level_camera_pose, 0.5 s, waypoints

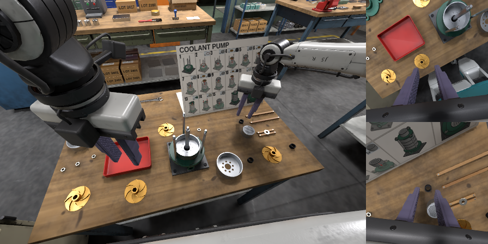R 265 439 412, 0 100 0, 94 0 -35, 36. L -125 285 137, 1 100 1, 99 -1 -16, 37. Base. Head -7 50. Camera 497, 0 77 64, 100 0 0
R566610353500600500594500465036 L469571284501600501599499484037 B500500500 E500500

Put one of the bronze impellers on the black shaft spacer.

L462587279500600500597500476040
